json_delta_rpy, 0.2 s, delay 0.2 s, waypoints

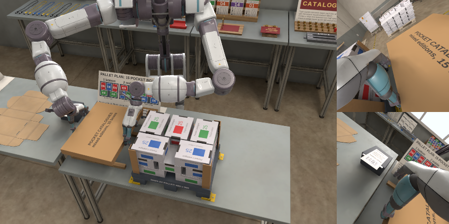R 465 -475 860, 1 0 -100, -98 18 -1, 119, tips 25 -13 151, 30 130 153, 6 131 154. L 556 -167 859, 1 -1 -100, -98 22 -1, 119, tips 20 12 152, 30 -130 154, 6 -130 155. Base. Camera 1681 117 2035, -74 -5 -67, -2 100 -5

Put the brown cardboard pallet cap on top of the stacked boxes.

{"right": {"position": {"x": -1.9, "y": 55.7, "z": 133.7}, "rotation": {"roll": 0.3, "pitch": 0.3, "yaw": -8.1}, "thumb": {"thumb_x": -13.1, "thumb_y": 1.9, "thumb_z": -1.7}, "index": {"index_x": 0.0, "index_y": -0.7, "index_z": 0.6}, "middle": {"middle_x": -5.8, "middle_y": -1.6, "middle_z": 0.1}}, "left": {"position": {"x": 34.3, "y": 27.7, "z": 134.2}, "rotation": {"roll": 0.3, "pitch": 0.6, "yaw": -8.4}, "grip": 0.99, "thumb": {"thumb_x": 12.0, "thumb_y": -3.0, "thumb_z": 1.0}, "index": {"index_x": 4.3, "index_y": -0.7, "index_z": 0.3}, "middle": {"middle_x": 0.1, "middle_y": 0.5, "middle_z": -0.1}}, "base": {"forward": 0.1, "left": 0.1, "turn_left": 0.0}}
